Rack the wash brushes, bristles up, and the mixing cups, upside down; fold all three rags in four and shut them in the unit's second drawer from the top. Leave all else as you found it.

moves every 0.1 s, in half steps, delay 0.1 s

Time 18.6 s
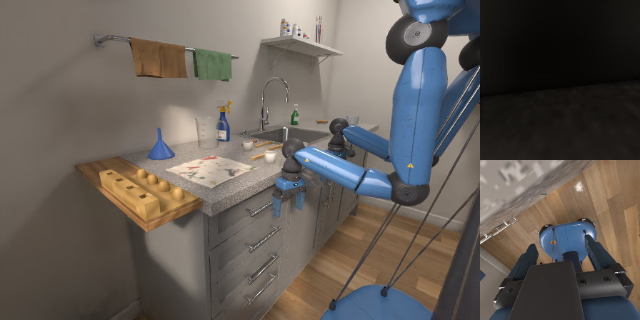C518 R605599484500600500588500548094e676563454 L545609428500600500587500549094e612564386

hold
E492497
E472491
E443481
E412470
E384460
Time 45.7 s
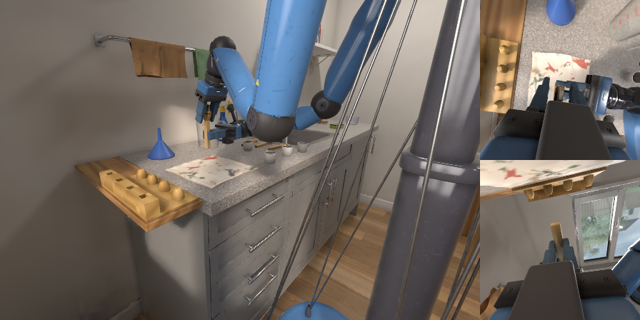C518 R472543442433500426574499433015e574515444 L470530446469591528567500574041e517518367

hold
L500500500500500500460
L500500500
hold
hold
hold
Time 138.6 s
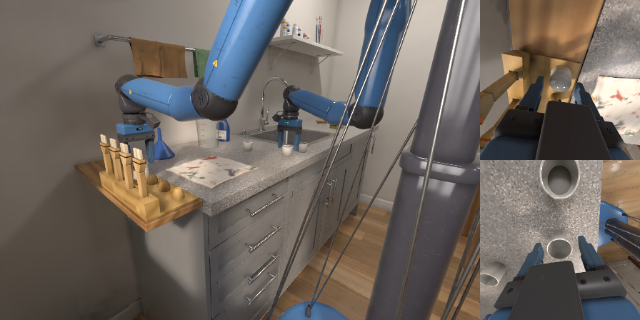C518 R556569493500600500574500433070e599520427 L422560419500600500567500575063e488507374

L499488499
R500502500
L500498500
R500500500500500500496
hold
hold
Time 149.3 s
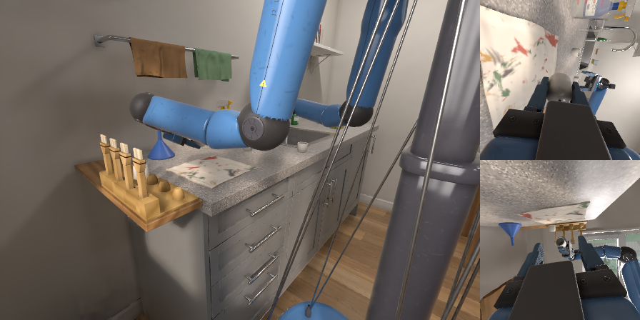C518 R521549477430551449563511423070e596520434 L466546436540555573539417540046e513519355

R557512537525506479500 L465514475475492523500
R556514536525506479500 L465512475475494523500
R556514536523504478500 L465514475474498522500
R556512536522500474500 L465514472471502519500
R558512536521498472500 L466514469468502516500
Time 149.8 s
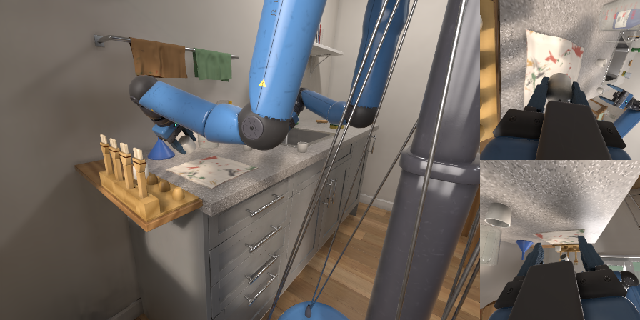C518 R537552487441574466563516424070e598520432 L456550428524578558553440560046e511519356

R560512534518498472500 L466514469468502516500
R560512534518496472500 L464514468468504516500
R560512534516496471500 L464514465467504515500
R561512533516496471500 L466514466467504515500
R561512533516496471500 L466512469468504516500
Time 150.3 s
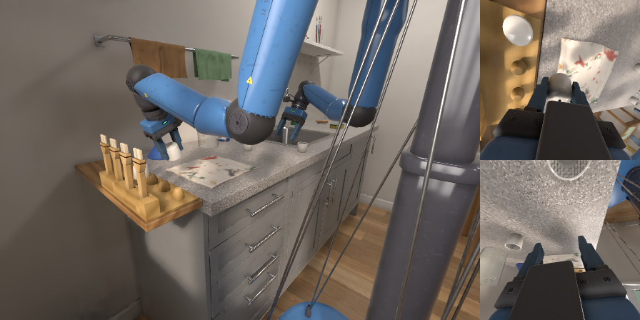C518 R554556497464591479569511428070e597520434 L446554419513594530561468572046e505517361

R561512536518496472500 L466512469470504515500
R560510537518496472500 L466512469471504513500
R560510537518496469500 L468518469473504512500
R560508537518494469500 L471524469477504511500
R551506531515496475500 L477524475486502508500
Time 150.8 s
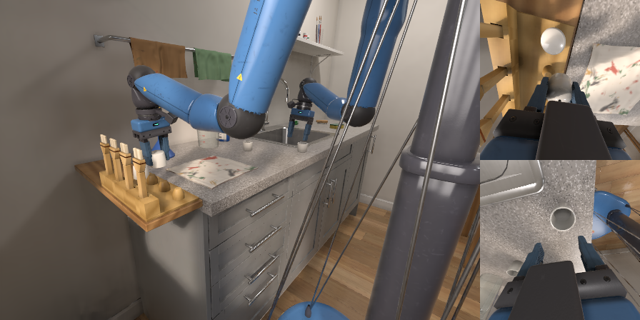C518 R571558507490599494573503432070e597520435 L437559410502600504566495575046e501515364

R539506521510498482500 L484520483491500505500
R525504512507498487500 L490512490
L496504496
hold
hold
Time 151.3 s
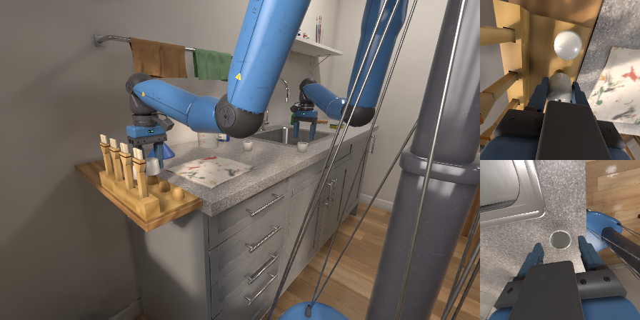C518 R577559510500600500574500433070e597520435 L435562408500600500566500575046e501515364

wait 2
L500502503
L498504504
L497506503
L499508501
L499508501
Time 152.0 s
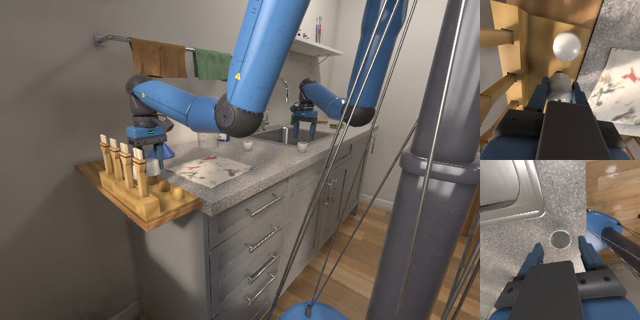C518 R577559510500600500574500433070e597520435 L434563408500600500566500575046e501515365

L500508500
L500510500
L501510499
L501510499
L500508500
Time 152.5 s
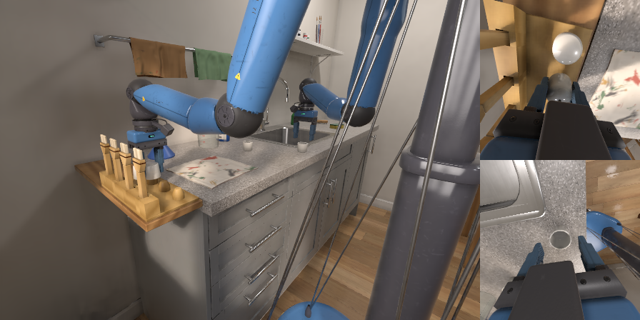C518 R576559510500600500574500433070e597520435 L434566408500600500566500575046e501515364

L500508500
L500510503
L500510500
L500508500
L501510499
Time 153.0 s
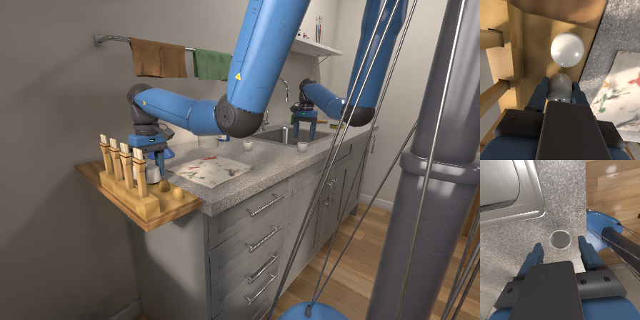C518 R576559510500600500574500433070e597520435 L434569409500600500566500575046e501515364

L501510499
L500510500
L500510500
L500500500
hold
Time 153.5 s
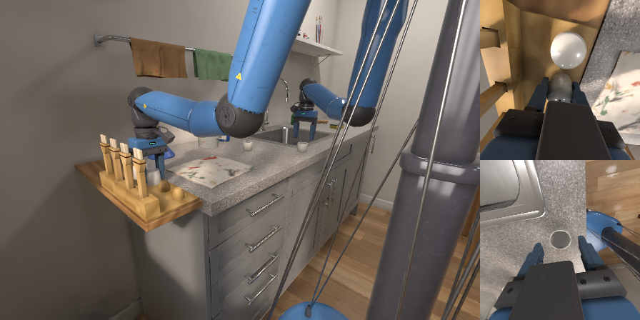C518 R577559510500600500574500433070e597520435 L434571409500600500566500575046e501515364

hold
hold
hold
hold
L500500500500500500517
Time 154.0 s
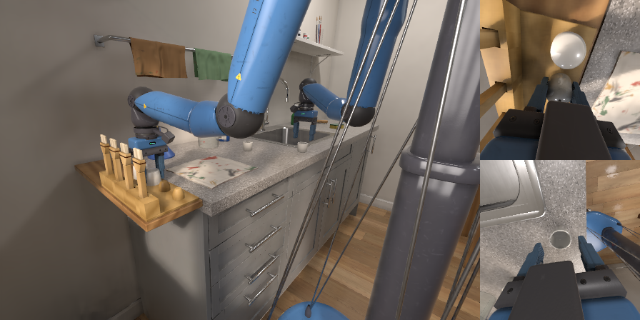C518 R577559510500600500574500433070e597520435 L434571409500600500566500575046e501515364

hold
hold
hold
hold
hold
R500500500 L500498500
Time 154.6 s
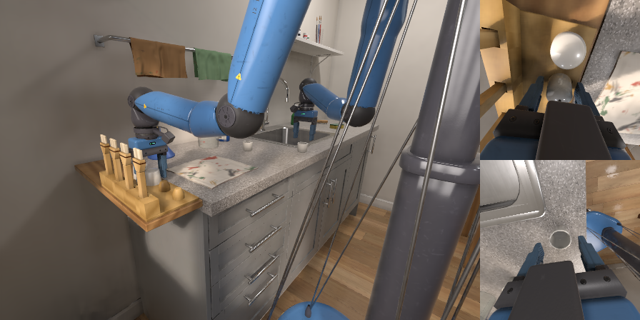C518 R576559510500600500574500433070e597520435 L434571409500600500566500575063e501515364

R500508500 L500492500
R501518499 L500482500
R503528500 L500472500
R503534500 L500466500
R504536499 L501462501
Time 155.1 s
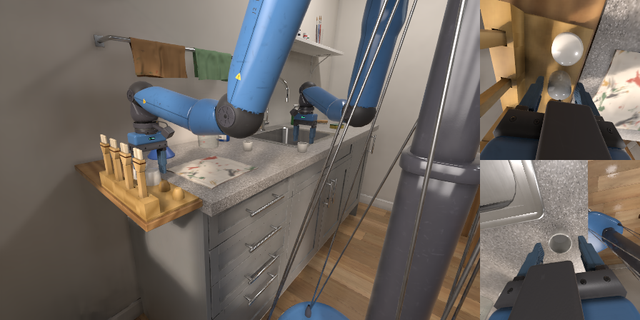C518 R577565510500600500574500433070e597520434 L434565409500600500566500575063e501515365

R503532497 L500462500
R501524499 L500470500499502499500
R500516500 L501480499
L500488500
hold
